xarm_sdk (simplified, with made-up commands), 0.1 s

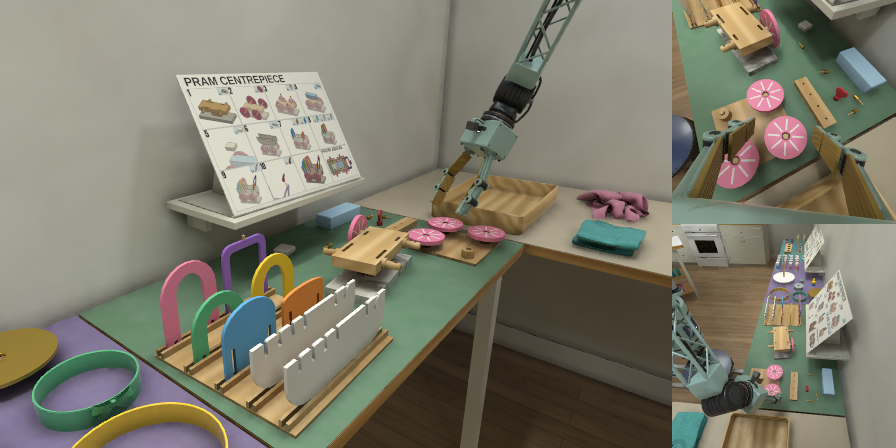R 768 -405 95, 26 46 -85, 84 -54 -4, 112. Base. Camera 302 731 462, 57 -75 -34, -80 -61 0
arm.set_servo_cartesian([768.3, -404.5, 94.8, -177.3, -31.7, 56.0])
arm.set_gripper_position(540)
base.move(0.0, 0.0, 0.0)

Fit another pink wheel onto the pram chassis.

arm.set_servo_cartesian([768.0, -417.3, 86.8, -179.9, -30.3, 59.8])
